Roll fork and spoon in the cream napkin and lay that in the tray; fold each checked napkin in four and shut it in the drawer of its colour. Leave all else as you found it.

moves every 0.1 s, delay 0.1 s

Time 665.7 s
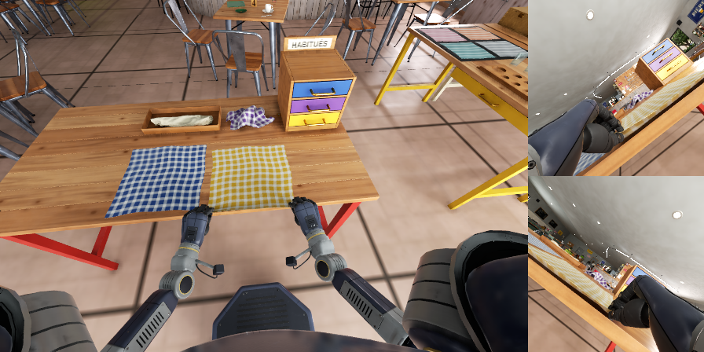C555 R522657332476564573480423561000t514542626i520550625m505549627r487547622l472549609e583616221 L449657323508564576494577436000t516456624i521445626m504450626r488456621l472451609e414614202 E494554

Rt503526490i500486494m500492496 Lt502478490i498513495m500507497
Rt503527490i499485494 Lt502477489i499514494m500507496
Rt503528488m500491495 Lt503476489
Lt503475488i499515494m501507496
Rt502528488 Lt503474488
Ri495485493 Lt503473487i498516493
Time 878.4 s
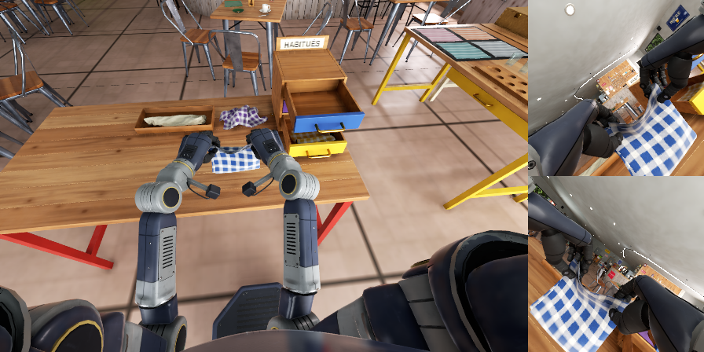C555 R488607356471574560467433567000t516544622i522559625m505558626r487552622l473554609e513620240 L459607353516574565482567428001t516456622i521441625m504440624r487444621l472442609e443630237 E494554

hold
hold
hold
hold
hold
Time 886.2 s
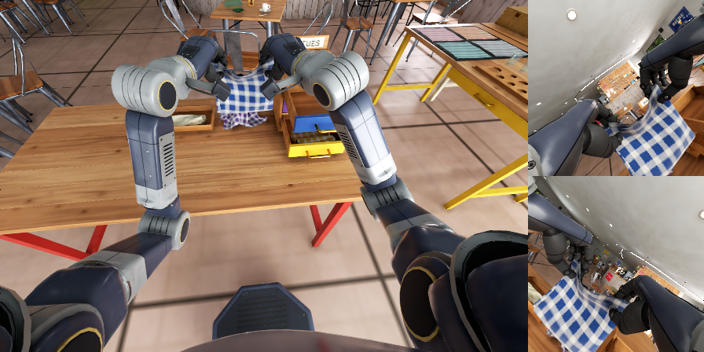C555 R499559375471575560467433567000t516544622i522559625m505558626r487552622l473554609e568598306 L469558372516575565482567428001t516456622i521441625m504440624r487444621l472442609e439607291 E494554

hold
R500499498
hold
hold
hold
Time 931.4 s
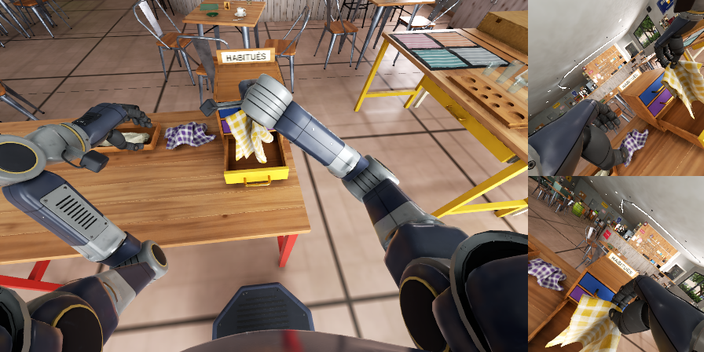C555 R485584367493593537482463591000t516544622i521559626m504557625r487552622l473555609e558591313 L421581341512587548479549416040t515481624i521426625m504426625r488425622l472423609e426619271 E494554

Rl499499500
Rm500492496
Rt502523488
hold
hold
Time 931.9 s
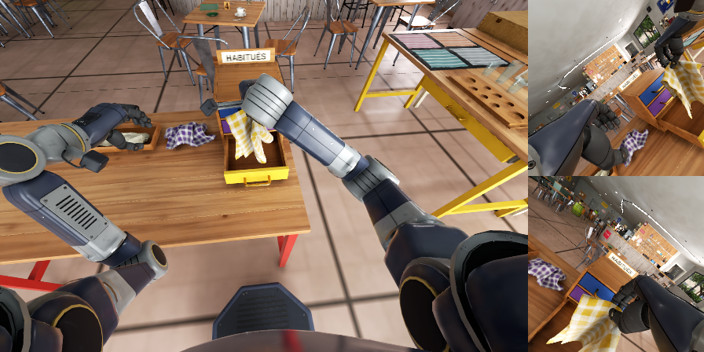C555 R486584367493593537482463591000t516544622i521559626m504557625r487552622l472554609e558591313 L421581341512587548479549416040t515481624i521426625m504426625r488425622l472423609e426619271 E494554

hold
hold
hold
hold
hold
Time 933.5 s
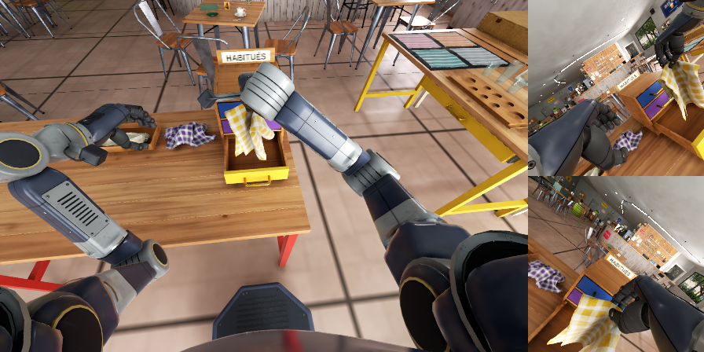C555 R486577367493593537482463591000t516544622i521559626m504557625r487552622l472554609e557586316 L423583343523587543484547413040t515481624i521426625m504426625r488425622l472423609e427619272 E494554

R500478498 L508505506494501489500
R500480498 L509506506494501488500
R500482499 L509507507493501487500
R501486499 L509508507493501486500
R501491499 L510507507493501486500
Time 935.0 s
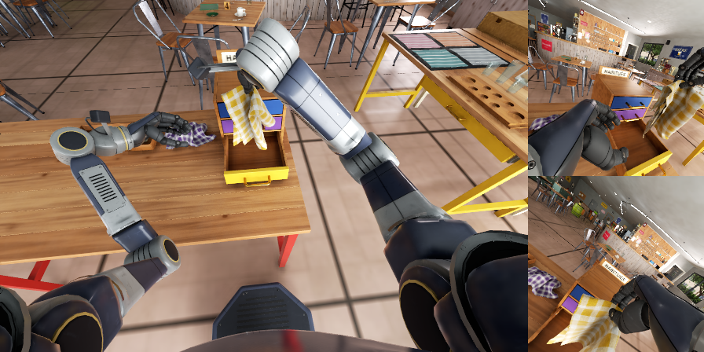C555 R486566367493593537482463591000t516544622i521559626m504557625r487552622l472554609e554579319 L441596355585552509503512401040t515481624i521426625m504426625r488425622l472423609e433619274 E494554

L509508505495501488500
L508507505495501490500
L507506504495501491500
L506504504496501492500
L505504503497500493500
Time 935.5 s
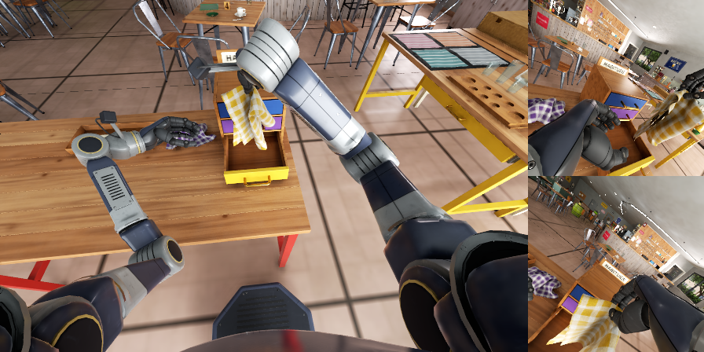C555 R486566367493593537482463591000t516544622i521559626m504557625r487552622l472554609e554579319 L445599358593535503502503400040t515481624i521426625m504426625r488425622l472423609e435619274 E494554

L505503502497500495500
L503501500498500497500
hold
hold
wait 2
B500502500
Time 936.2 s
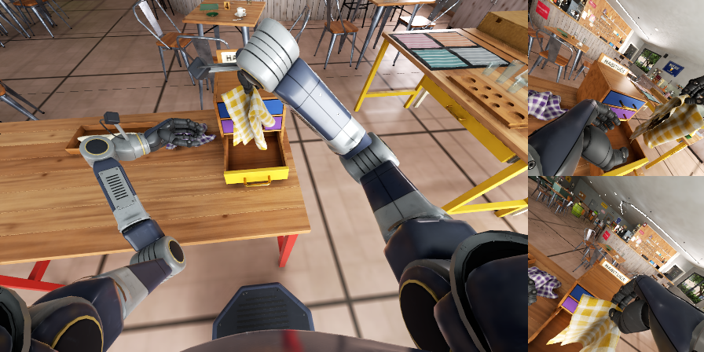C555 R486566367493593537482463591000t516544622i521559626m504557625r487552622l472554609e554579319 L446600359595530502502500400040t515481624i521426625m504426625r488425622l472423609e436620274 E494554

B499506500
L500500499 B498513500
B498521500
B497528500
B496534500
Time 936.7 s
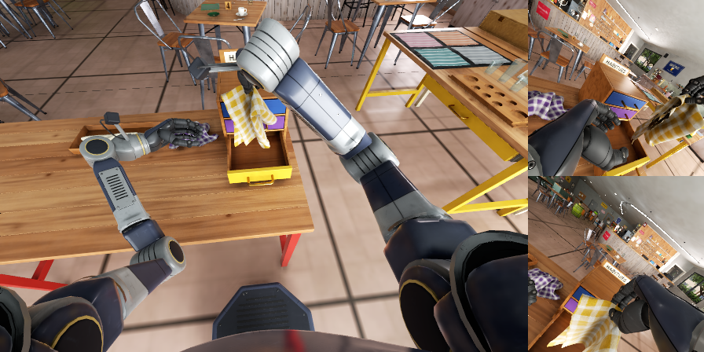C555 R485566367493593537483463591000t516544622i521559626m504557625r487552622l472554609e551579319 L446600359595531502502500400040t515481624i521426625m504426625r488425622l472423609e433620273 E494554

B495540500
R499499498 B494546500
B494551500
B494555500
B493559501
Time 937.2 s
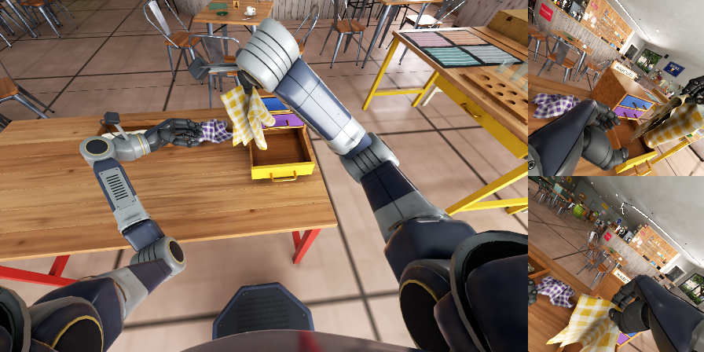C555 R485566367493593537483463591000t516544622i521559626m504557625r487552622l472554609e550579318 L446600359595531502502500400040t515481624i521426625m504426625r488425622l472423609e432620273 E494554

B492563501
B492565500
B492567500
L500499499 B492569500
B492569500
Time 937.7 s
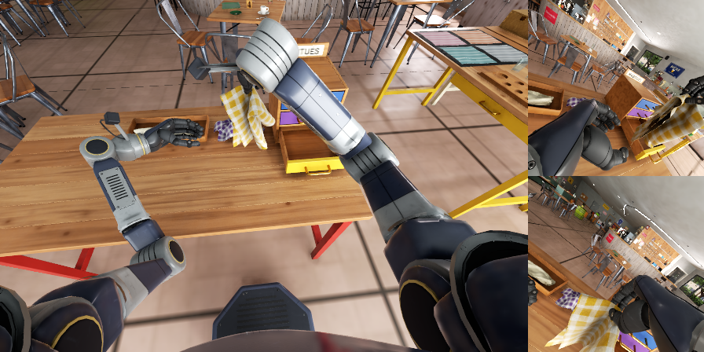C555 R485566367493593537482463591000t516544622i521559626m504557625r487552622l472554609e550579318 L446600359595531502502500400040t515481624i521426625m504426625r488425622l472423609e432620273 E494554

B492568500
B492567500
B492566500
B492564501
B493560501
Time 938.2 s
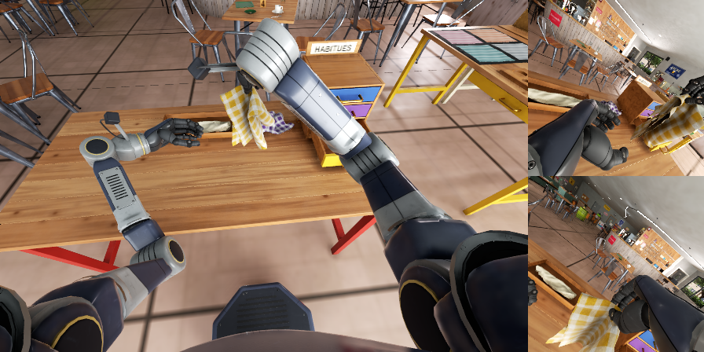C555 R486566367493593537482463591000t516544622i521559626m504557625r487552622l472554609e550579318 L446600359595531502502500400040t515481624i521426625m504426625r488425622l472423609e433620273 E494554

B493556500
B494552500
B494547500
B495541500
B496535500
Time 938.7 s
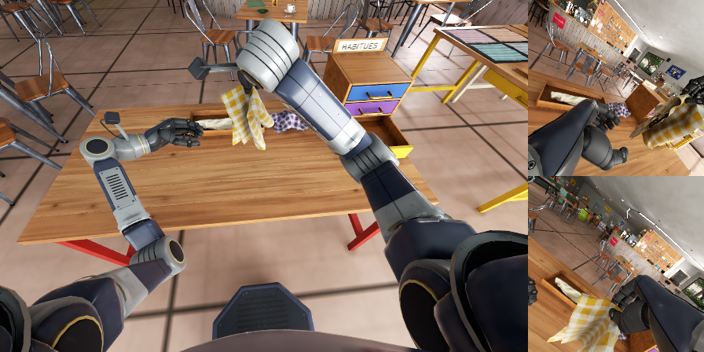C555 R486566367493593537482463591000t516544622i521559626m504557625r487552622l472554609e552579319 L446600359595530502502500400040t515481624i521426625m504426625r488425622l472423609e435620274 E494554

B497528500
B497522500
B498515500
B499508500
hold
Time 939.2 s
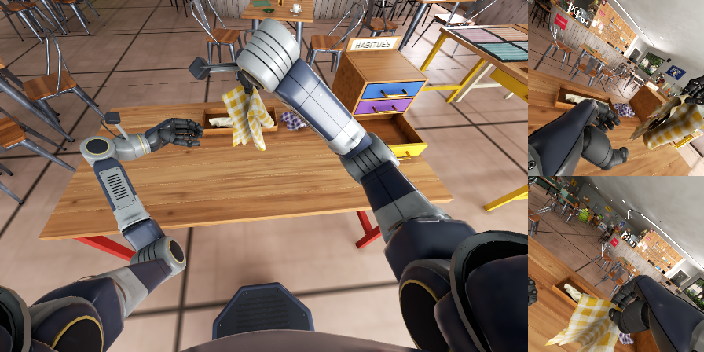C555 R486566367493593537482463591000t516544622i521559626m504557625r487552622l472554609e555579319 L446600359595530502502500400040t515481624i521426625m504426625r488425622l472423609e437620274 E494554

hold
hold
hold
hold
hold
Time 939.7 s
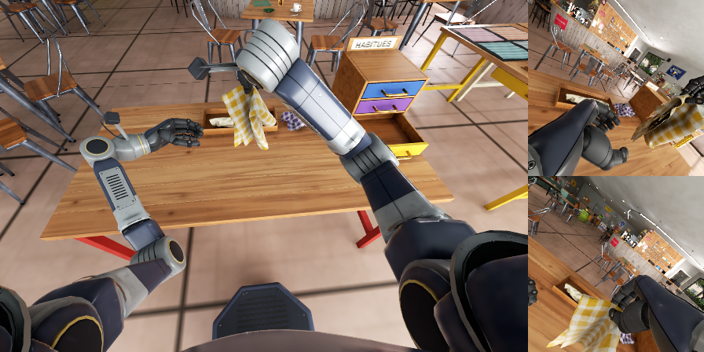C555 R485566367493593537482463591000t516544622i521559626m504557625r487552622l472554609e553579319 L446600359595531502502500400040t515481624i521426625m504426625r488425622l472423609e436620274 E494554

hold
hold
hold
hold
hold
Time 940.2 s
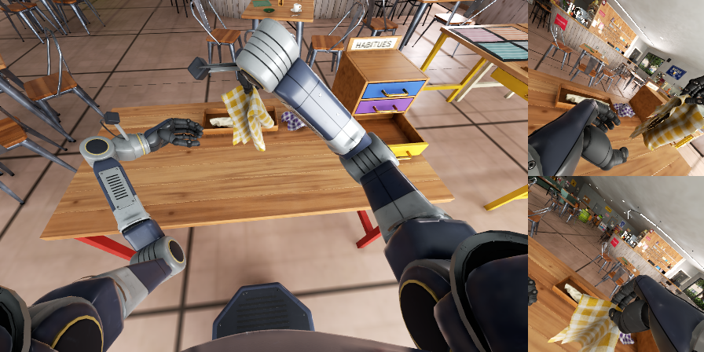C555 R485566367493593537482463591000t516544622i521559626m504557625r487552622l472554609e554579319 L446600359595531502502500400040t515481624i521426625m504426625r488425622l472423609e436620274 E494554

hold
hold
hold
hold
hold
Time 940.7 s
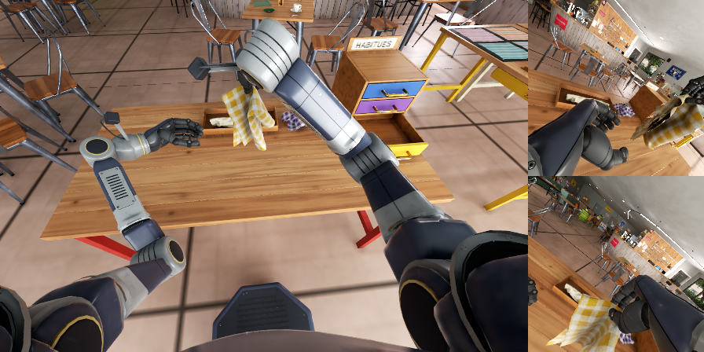C555 R485566367493593537482463591000t516544622i521559626m504557625r487552622l472554609e554579319 L446600359595531502502500400040t515481624i521426625m504426625r488425622l472423609e436620274 E494554

hold
hold
hold
hold
hold
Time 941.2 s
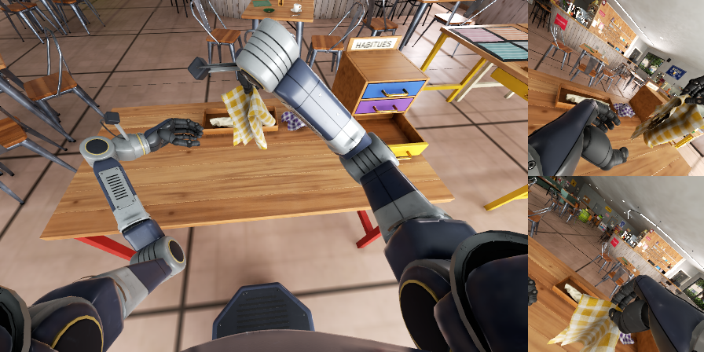C555 R485566367493593537482463591000t516544622i521559626m504557625r487552622l472554609e554579319 L446600359595531502502500400040t515481624i521426625m504426625r488425622l472423609e436620274 E494554

hold
hold
hold
L503501499500497499500t500499500
L506502498501495499500i500501500r500501500l500501500
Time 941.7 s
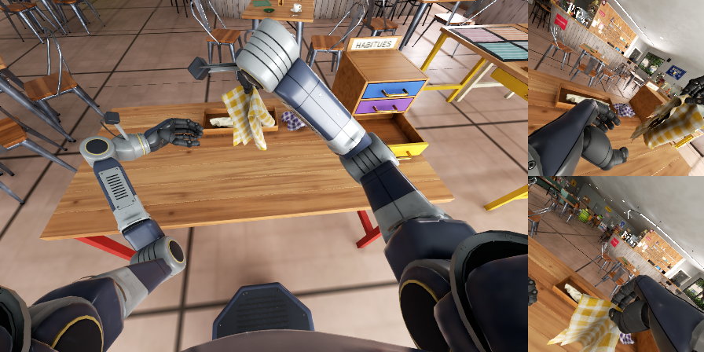C555 R485566367493593537482463591000t516544622i521559626m504557625r487552622l472554609e554579319 L446600359595530502503500400040t515481624i521426625m504426625r488425622l472423609e437620273 E494554

L509503497501493498500t501495500i500503500m500501500
L510504497501491498500t500498500i500502500m500502500l500501500
L511505498501490497500t501496500i500502500l500501500
L512505498501489497500t500501500m501500500r500501500l500501500
L512505498501489497500t500501500i499500500m500501500l500501500
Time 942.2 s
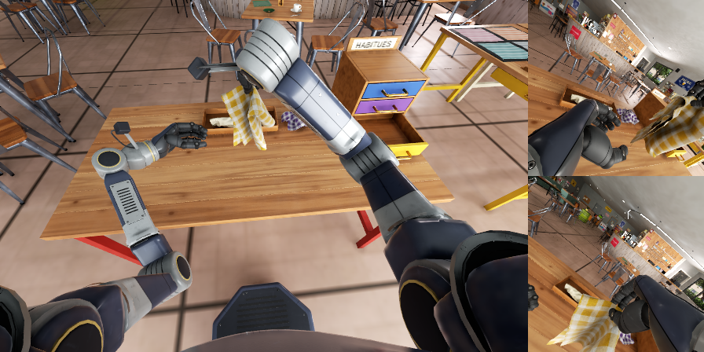C555 R485566367493593537482463591000t516544622i521559626m504557625r487552622l472554609e554579319 L451602359595526518518501402035t515477624i521428625m504427625r488426622l472425609e442626262 E494554

L513505498501488497500t499500500i500501500m501500500r500502500l500501500
L513506497501488497500t500499500i500501500m500502500l500501500
L513506497501489497500t500499500m500500501l500502500
L513506498501490497500t501495500i500503500m500501500
L514505498500490497500t501500500i500501500r499501500
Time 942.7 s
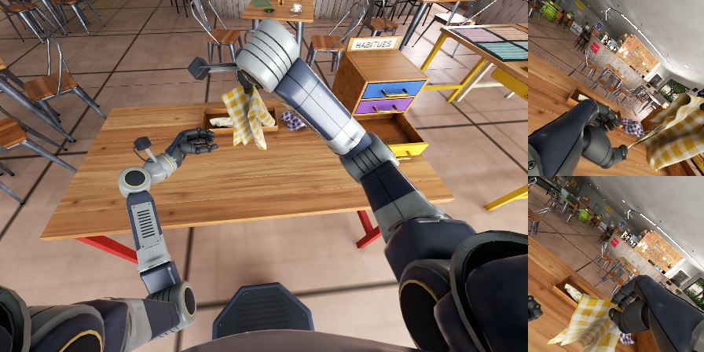C555 R485566367493593537482463591000t516544622i521559626m504557625r487552622l472554609e554579319 L457605360590521538539501408034t515478624i521430625m504428626r488428621l472426609e446629247 E494554

L514505498500491498500t500496499i500502499m500502499
L513504498501493498500t499500500i500499500m500501500r500502500l500501500
L511503499501496499500m500502500r500501500
L510503499500497499500t500501500
L510502500
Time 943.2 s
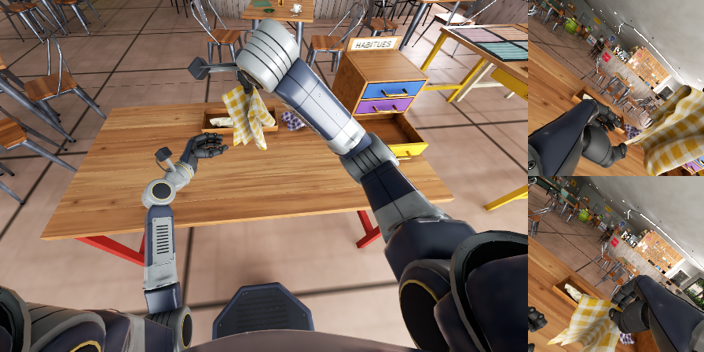C555 R485566367493593537482463591000t516544622i521559626m504557625r487552622l472554609e554579319 L464608360585518550550500414030t515475624i521431625m504430625r487430621l472428609e446630240 E494554

L511502501
L511502503i500501500
L510502504
L509501504
L509501504r500501500l500501500
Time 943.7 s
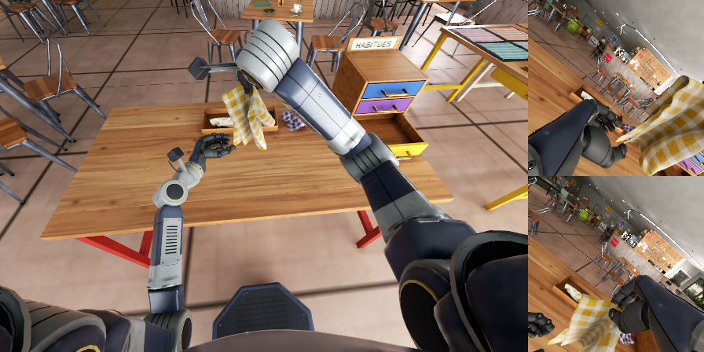C555 R485566367493593537482463591000t516544622i521559626m504557625r487552622l472554609e554579319 L469609362585517550551500414029t515475624i521431625m504431625r487430621l472428609e446630240 E494554

L509500505t500496500i500502500m500501500
L508500505t500501500i500501500m499500500
L506500504t500497500i500502500m500501500
L504501502t500501500i500499500
hold
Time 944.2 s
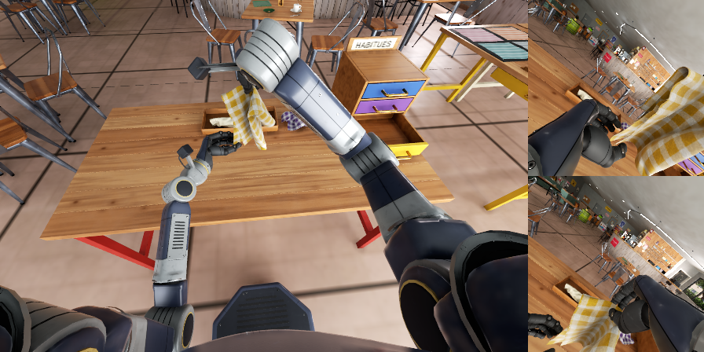C555 R485566367493593537482463591000t516544622i521559626m504557625r487552622l472554609e553579319 L473610364585517550551500414027t515474624i521433625m504431625r487431621l472429609e446630242 E494554

hold
L500499499
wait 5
L499499499
hold
hold
hold
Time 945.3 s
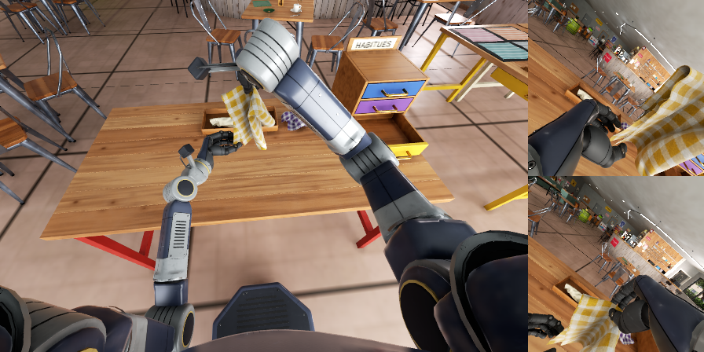C555 R485566367493593537482463591000t516544622i521559626m504557625r487552622l472554609e554579319 L473610365585517550551500414028t515475624i521432625m504432625r487431621l472429609e446630243 E494554

Li500501500r500504500l500504500
Lt501492499i500505499m500502500
Lt500498500i500503500m500503500r500503500
Lt501494499i500504499m500502499
Lt501485496i500508498m500505499
Lt500498500i500501500m500501500
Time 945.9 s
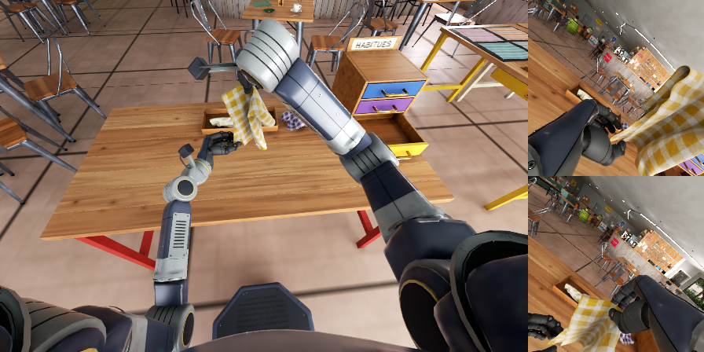C555 R485566367493593537482463591000t516544622i521559626m504557625r487552622l472554609e554579319 L473610365585517550551500414015t516467623i521438624m504435624r487435621l472433609e446630243 E494554

Lt500493498i500504499m500503499
Lt499509503i500495502m500499501
Lt499505502i500498501r500503500l501504500
Lt500496499i500502500m500501500
Lt500499500i500501500m500501500r500503500
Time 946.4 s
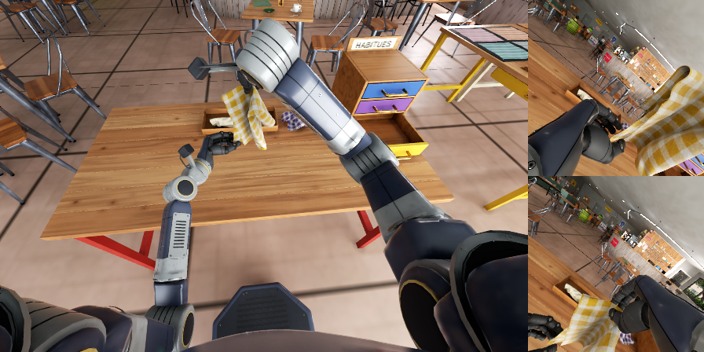C555 R485566367493593537482463591000t516544622i521559626m504557625r487552622l472554609e554579319 L473610365585517550551500414015t515467624i521437625m504436625r487437621l473435609e446630243 E494554

Lt501490497i500506498m500503499
Lt500504502i500500501m500502501
Lt500498500i500501500m500501500
Lt499504502i500499501m500502501r500503500l500503500
Lt500497499i500502499m500501499
Lt501488496i499507498m500504499r500503500
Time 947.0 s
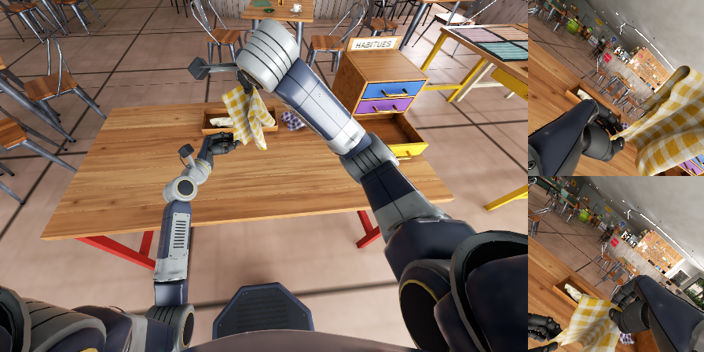C555 R485566367493593537482463591000t516544622i521559626m504557625r487552622l472554609e554579319 L473610365585517550551500414009t515464624i521440625m504439625r487440621l473438609e446630243 E494554

Lt500498500i500501500m500501500
Lt501493497i500503499m500503499r500503500l500502500
Lt499506503i500499502m500501501r500501500l499500500
Lt499502502i500502501m500504501r500505500l500505500
Lr500505500l500505500
